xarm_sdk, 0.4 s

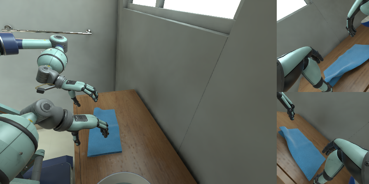R 485 -245 102, 13 1 -99, 97 20 13, 80, tips 15 0 124, 21 94 126, 4 94 125, -13 95 121. L 489 -21 100, 42 -13 -90, -85 30 -44, 80, tips 15 1 125, 21 -94 125, 4 -94 125, -13 -94 122. Camera 473 -627 548, 37 76 -53, 92 -37 11
right.set_servo_cartesian([484.9, -245.0, 101.5, 172.7, 1.0, 101.6])
right.set_gripper_position(705)
right.move_thumb(14.6, -0.4, 124.3)
right.move_index(21.3, 94.1, 125.6)
right.move_middle(4.2, 94.4, 125.1)
right.move_ring(-12.8, 94.9, 121.2)
left.set_servo_cartesian([489.3, -21.2, 100.4, -153.9, 1.0, -109.1])
left.set_gripper_position(713)
left.move_thumb(14.7, 1.2, 124.6)
left.move_index(20.8, -94.2, 125.3)
left.move_middle(3.9, -94.5, 125.3)
left.move_ring(-12.9, -94.4, 122.1)

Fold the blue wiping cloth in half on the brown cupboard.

right.set_servo_cartesian([508.8, -251.4, 118.7, 177.2, 1.0, 118.9])
right.set_gripper_position(701)
right.move_thumb(14.7, -0.3, 124.3)
right.move_middle(4.5, 94.2, 125.6)
left.set_servo_cartesian([494.2, -18.5, 112.3, -161.3, 1.8, -125.0])
left.set_gripper_position(712)
left.move_thumb(14.8, 1.1, 124.6)
left.move_index(21.0, -94.2, 124.9)
left.move_middle(3.9, -94.6, 125.3)
left.move_ring(-12.9, -94.6, 122.1)
